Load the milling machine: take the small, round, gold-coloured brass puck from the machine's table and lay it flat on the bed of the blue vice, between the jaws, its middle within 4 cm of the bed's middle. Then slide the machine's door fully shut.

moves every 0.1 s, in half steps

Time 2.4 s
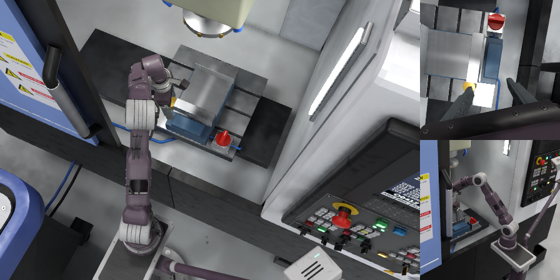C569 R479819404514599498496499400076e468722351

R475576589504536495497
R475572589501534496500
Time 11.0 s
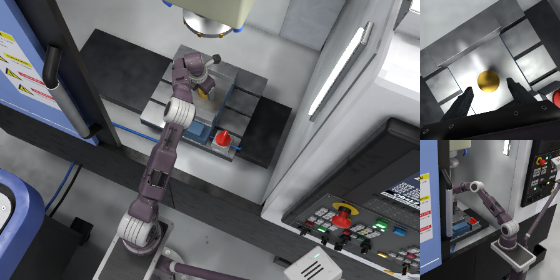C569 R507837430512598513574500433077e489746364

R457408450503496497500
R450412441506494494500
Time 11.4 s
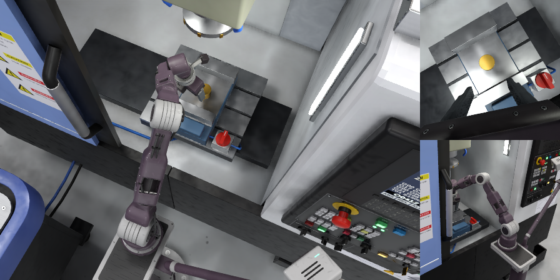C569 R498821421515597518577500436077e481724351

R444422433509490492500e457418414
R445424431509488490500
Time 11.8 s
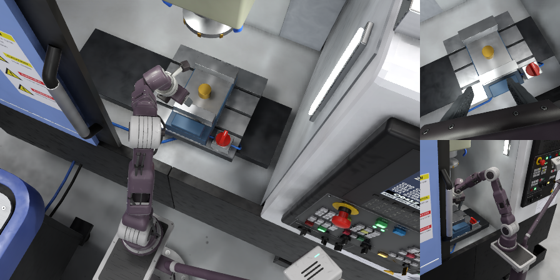C569 R486804405520594529582500442077e471709332

R452430427511490493500
R450428427511490493500
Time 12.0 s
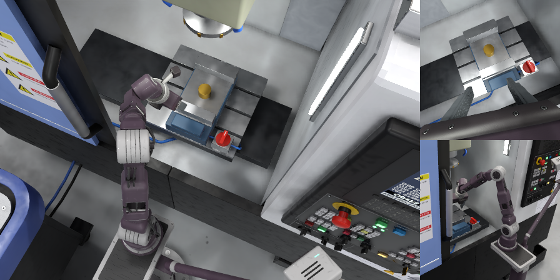C569 R481796398522592534584500445077e467704321

R448424426511490493500
R447424430511490493500
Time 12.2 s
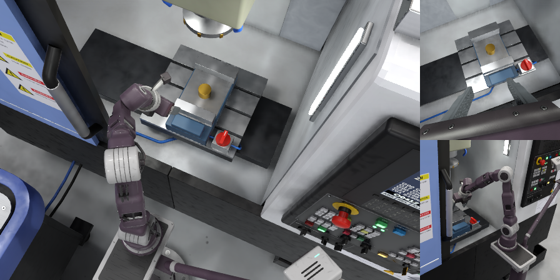C569 R476789391523589538585501448077e463700309

R447424432511490493500
R450424433511490493500
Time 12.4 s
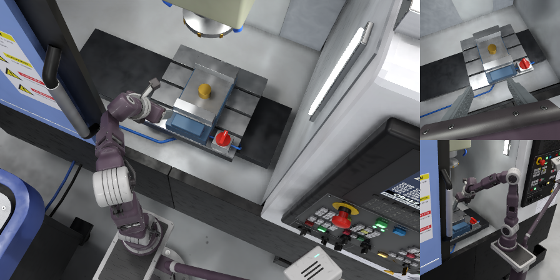C569 R472783385523588542587501450077e460699297

R452422434511490493500
R449420431513488494500
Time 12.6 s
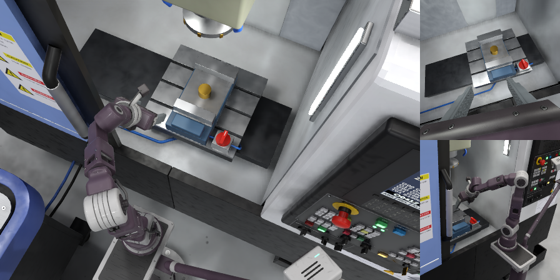C569 R467775379524585547588500453077e457699285

R446420428513488494500
R445422429513488494500
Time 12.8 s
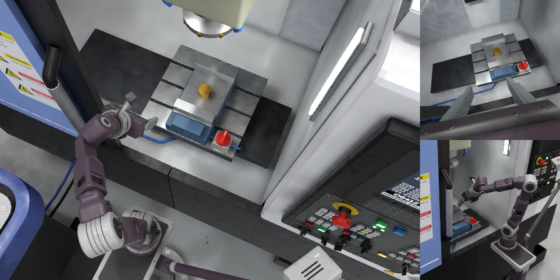C569 R461765370524581553591500458077e456701274

R442422433513488494500
R438424438513486494500
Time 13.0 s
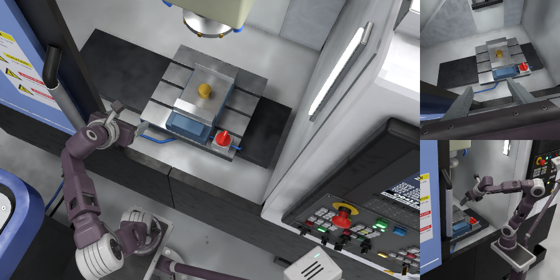C569 R455758363524578558592500462077e456704264

R432424438515482494500
R423426447514478496500
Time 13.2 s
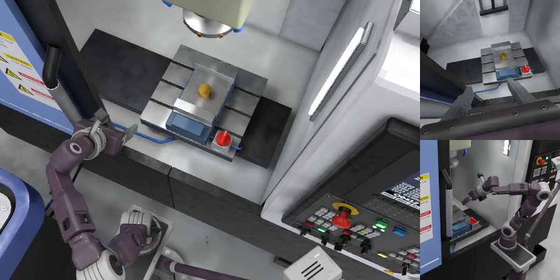C569 R449750357522574563594500467077e457707257

R413430459514472496505
R404434477511466497500
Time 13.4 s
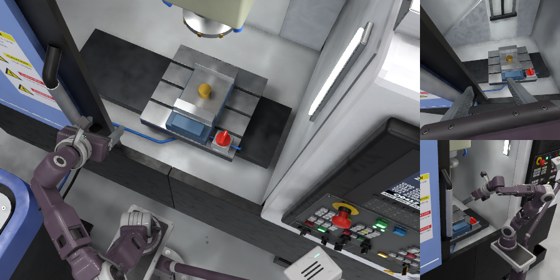C569 R440743352517570569597500476077e459709253

R403442493511462499503
R409450508509462499500
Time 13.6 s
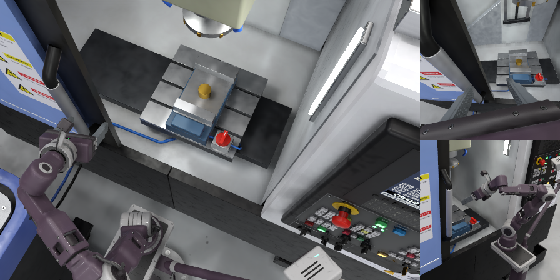C569 R431737351509568573599500488080e460709254

R417460515508464501500
R434468516506468500500
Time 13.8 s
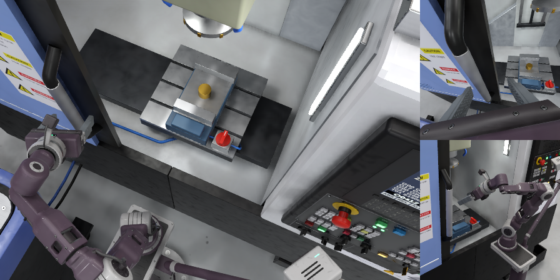C569 R424733352503566575600499497080e461707256

R453480514506478502500
R473488510504486501500
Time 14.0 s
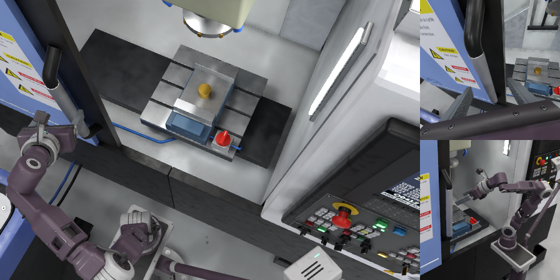C569 R418730354494565576600499508080e461706259

R488494504
hold
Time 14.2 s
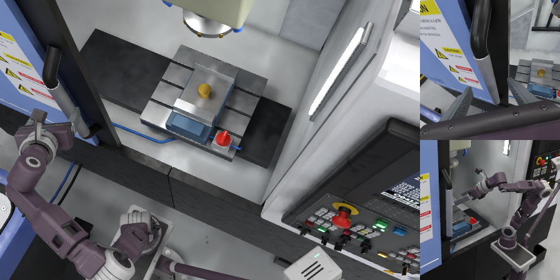C569 R416730355492564576599500511080e462706259

hold
hold
R499510510500500500497
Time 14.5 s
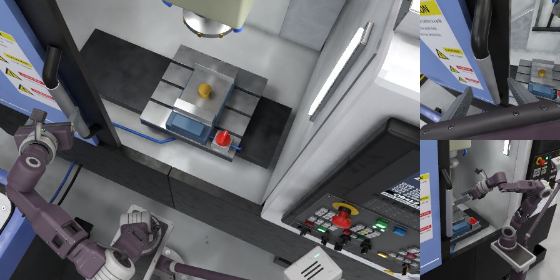C569 R416730355492564576599500511080e462706259

R496520524500500500490
R495536542
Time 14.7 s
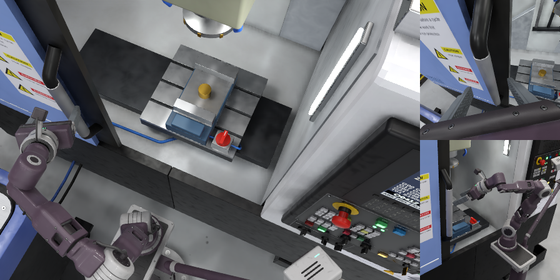C569 R416731356492564576599500511080e461705260

R490548556500500500484
R492550556
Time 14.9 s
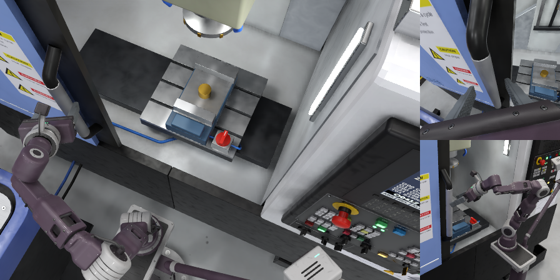C569 R415735361492564576599500511067e459704263

R494544551499500502497
R494532538
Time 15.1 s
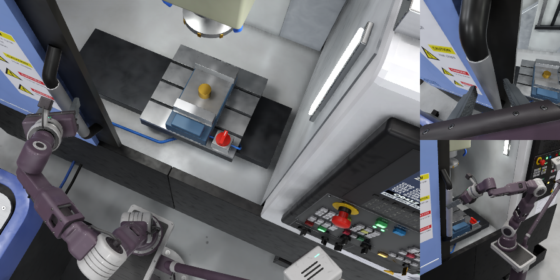C569 R415740367492564576599499511061e457703267

R494522530
R496514518
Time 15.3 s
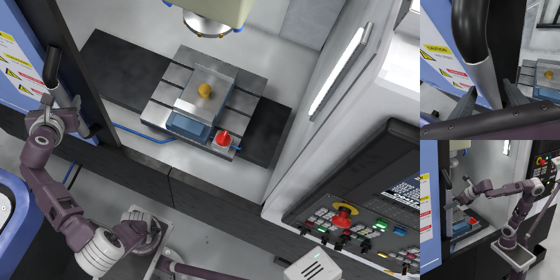C569 R414743371492564576599500511061e456702269

hold
hold
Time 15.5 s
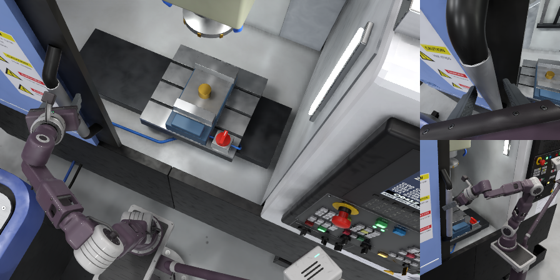C569 R414744372491564576599500511061e456702270

R501500498500500500472
R500500500
hold
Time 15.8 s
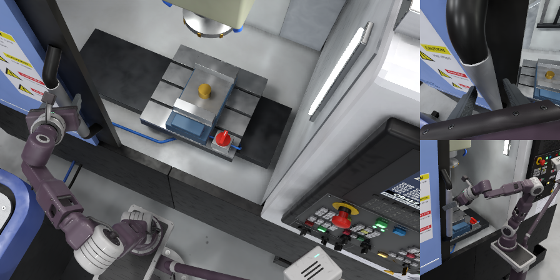C569 R414744372491564576599500511061e456702270

hold
hold
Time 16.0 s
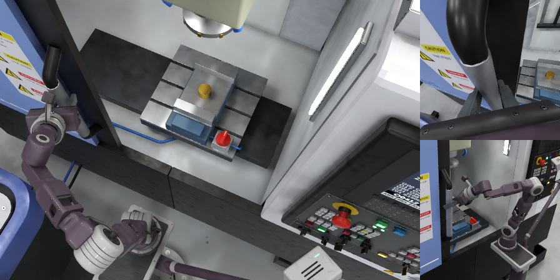C569 R414744372492564576599500511035e456702270

hold
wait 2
R513500494500502500500
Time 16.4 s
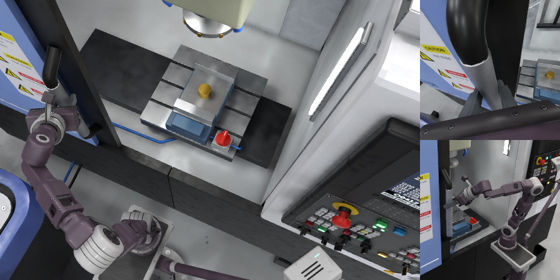C569 R414744372492564576599500511035e456702270

R527500488500506500500
R553500480500512500500
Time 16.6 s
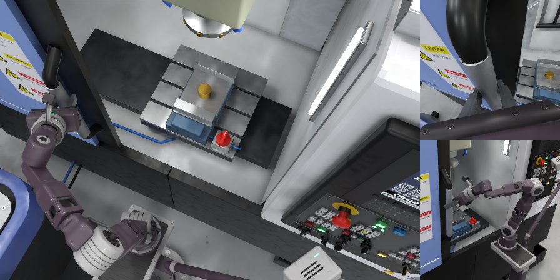C569 R415744371492564577599500510035e456703268

R576502472500516500500e517514453
R598502463500520500500
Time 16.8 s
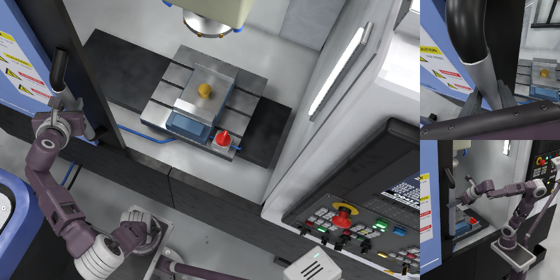C569 R420744368495564577600500506035e457704264

R617500456498524499500
R629502452498528499500
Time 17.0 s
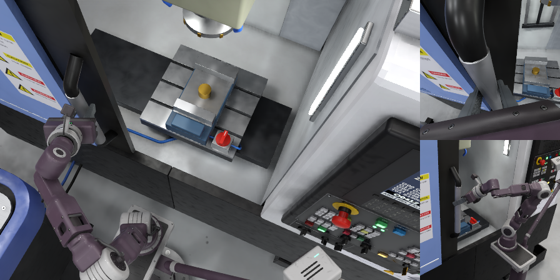C569 R430744364500564577600500500036e460707258

R633506453500528500507
R630504456500530500500
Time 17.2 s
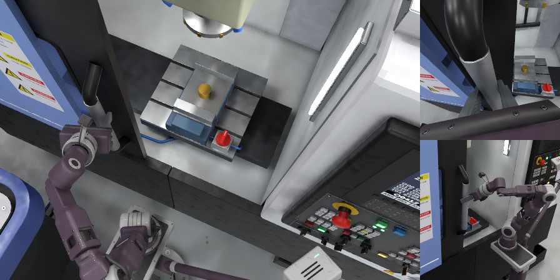C569 R442744359506563577600501492036e462710250

R629504460498530499500
R628504458498528499500e514530458
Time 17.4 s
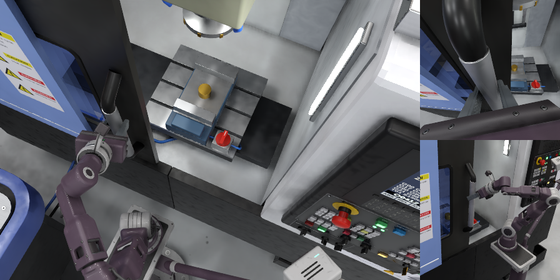C569 R453744354513564576599501483035e463714245

R628504456498528499500
R629500452498530499500
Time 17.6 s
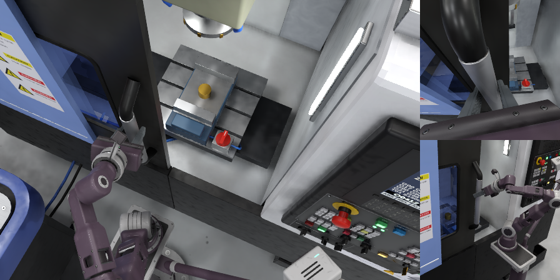C569 R464744350518563575597501476036e465717240

R628498449498530499500
R628500449499530497500e499526472
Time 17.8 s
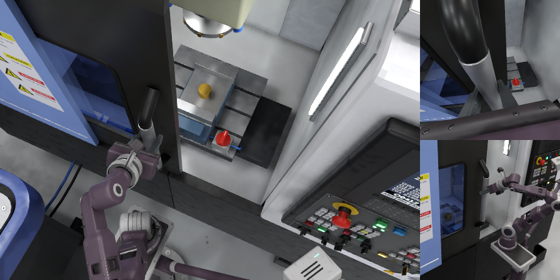C569 R476744345525564573595501468035e465720237

R626502451498528499500
R625504453498530499500
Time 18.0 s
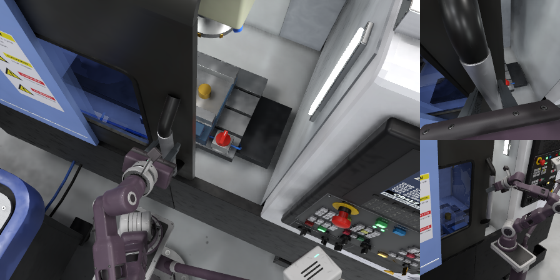C569 R485744341529564571592500462035e466723234

R623506452500528500500e498512487
R622506449500528500500
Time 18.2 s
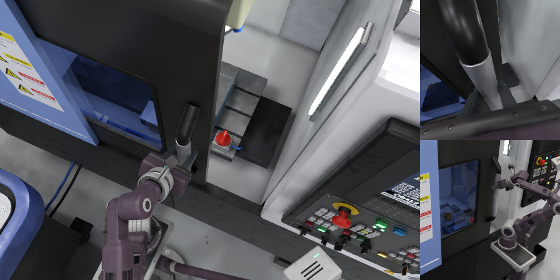C569 R499744335537564568588500452035e466725232

R621508445498528499500
R621506445497528501500e503502499
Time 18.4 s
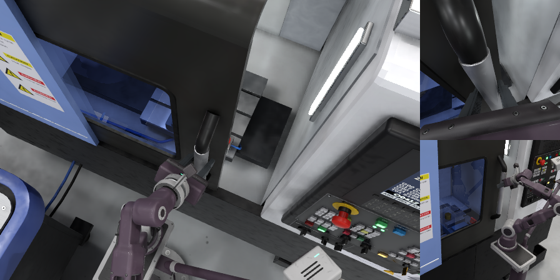C569 R510744330542563565584501445035e466726231

R621504445498528499500
R619502446498528499500
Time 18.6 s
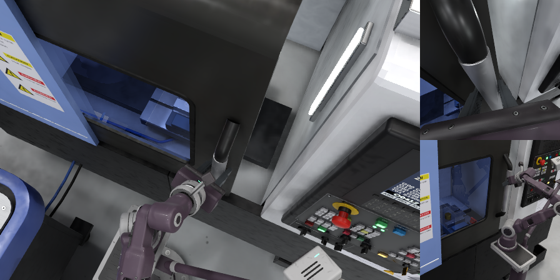C569 R521744325547564561579501439035e467726231

R612500446498528499500e508492509
R600502453500524500500
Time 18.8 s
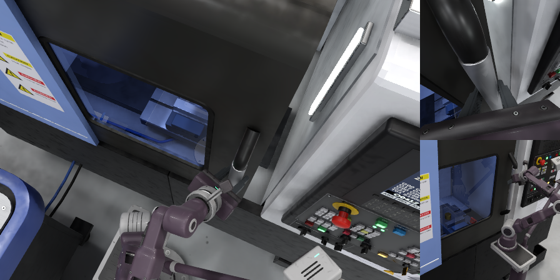C569 R529744322551564558575500434035e468725232

R584502462500520500500
R560502471500514500500
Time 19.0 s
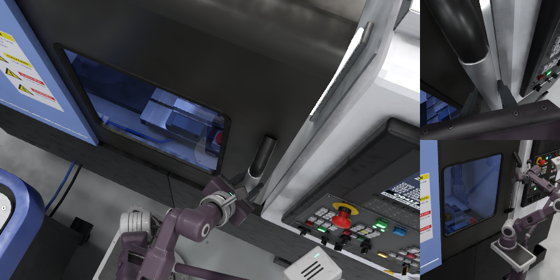C569 R540745317556564553569500428035e469724233

R540500481500510500500
R520500490
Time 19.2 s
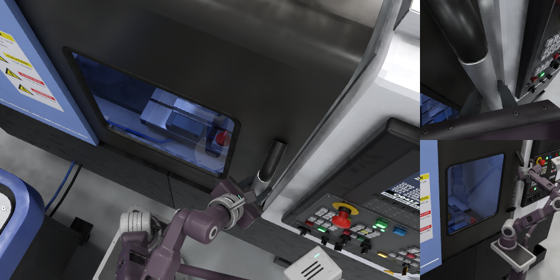C569 R544745315557564552567500426035e470724234

hold
hold
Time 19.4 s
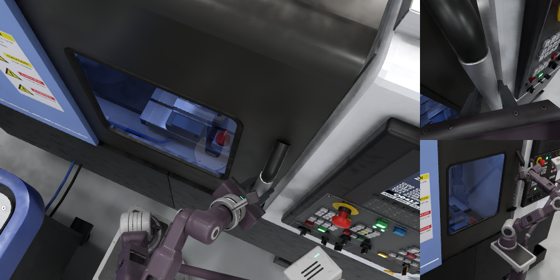C569 R545745314558564551566500425035e470724234

R503500499
hold
R505500497
R508500496
R510498495
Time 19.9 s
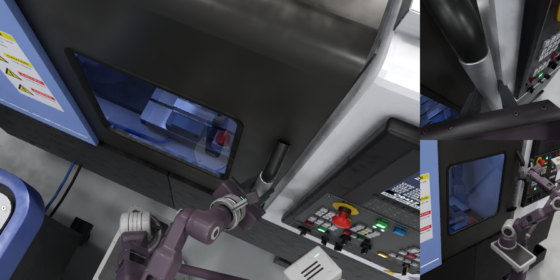C569 R545745314558564551566500425035e470724234

R513498494
R513498494
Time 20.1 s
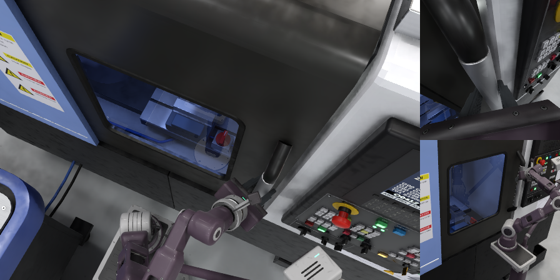C569 R547745314558564551566500425035e471724234

R510498495
R508496496
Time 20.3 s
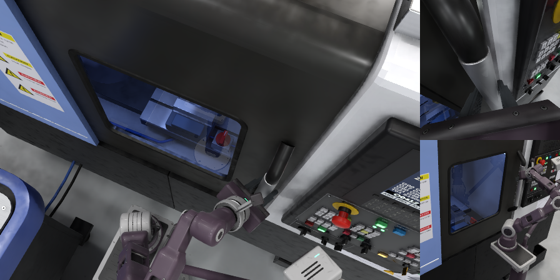C569 R548745313558564551566500425035e471724234

R510496495
R500500500500500500500
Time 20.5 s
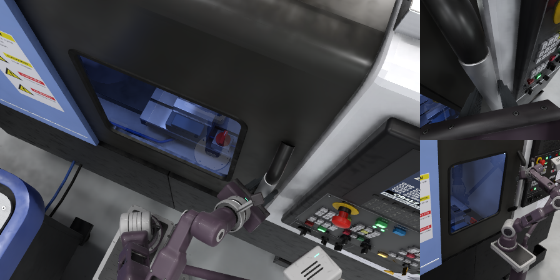C569 R548744313557564551567500426035e472724234

R501500498
hold
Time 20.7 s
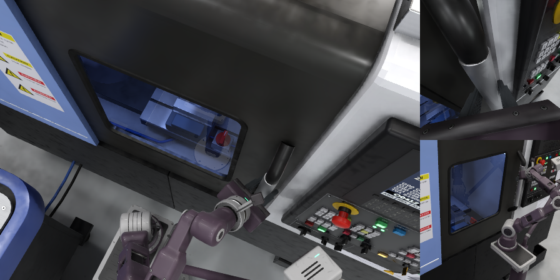C569 R548744313558564551566500425035e471723234

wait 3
R499500497500500500523
R499498497
hold
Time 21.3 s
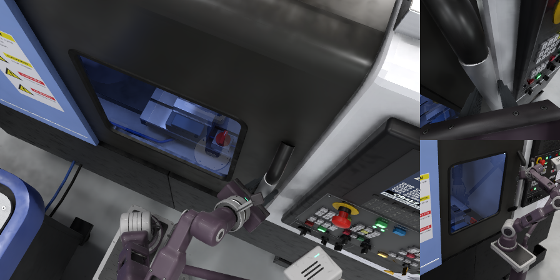C569 R548744313558564551566500425035e471723234

hold
hold
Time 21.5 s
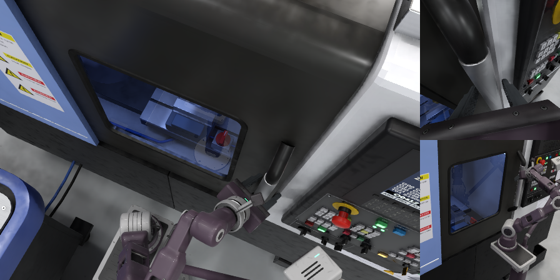C569 R548744313558564551566500425058e471724234

hold
hold
R493492496
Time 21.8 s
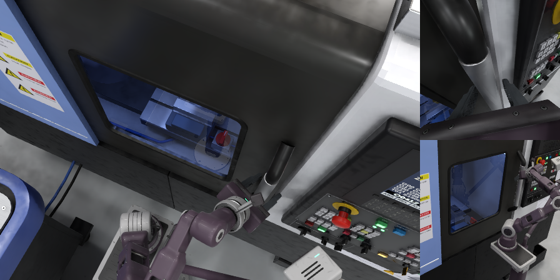C569 R548744313558564551566500425058e471724234

R485482487
R473466474
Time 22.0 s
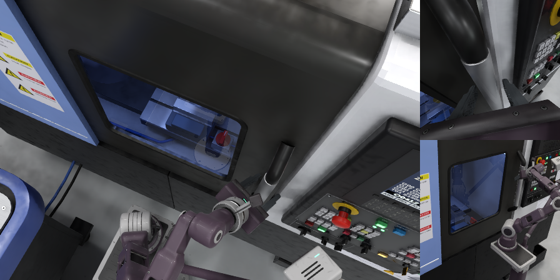C569 R546742312558564551566500425058e470724233

R463452465
R449446469
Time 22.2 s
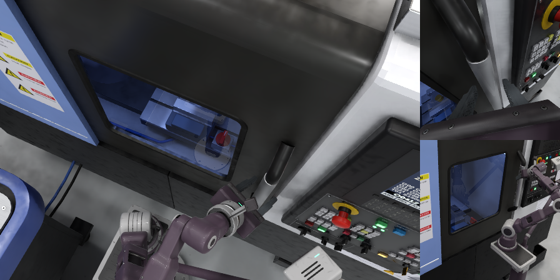C569 R543738309558564551566500425058e468725232

R441450481
R446464493
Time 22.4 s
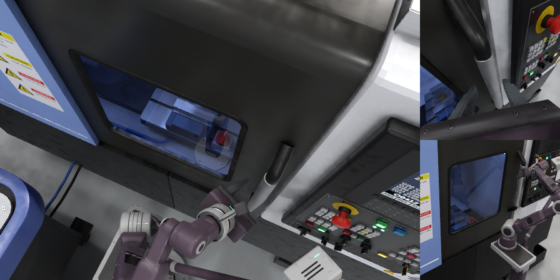C569 R537733306558564551566500425058e464725232

R458476499
R477488501e496498501
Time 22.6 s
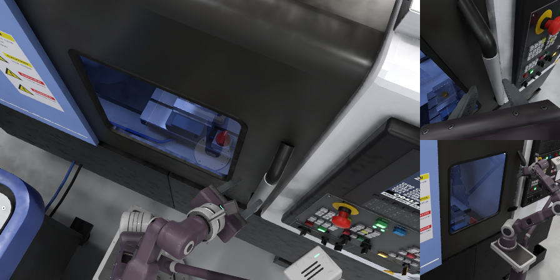C569 R532730306558564551566500425058e462725232

hold
hold
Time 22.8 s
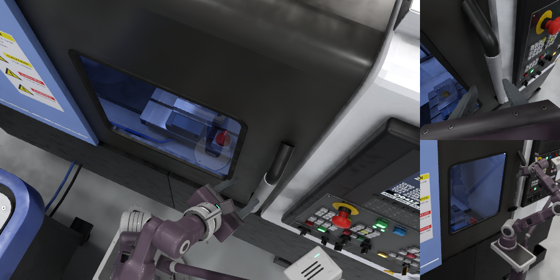C569 R531729306558564551566500425058e462725232

R500500500
hold
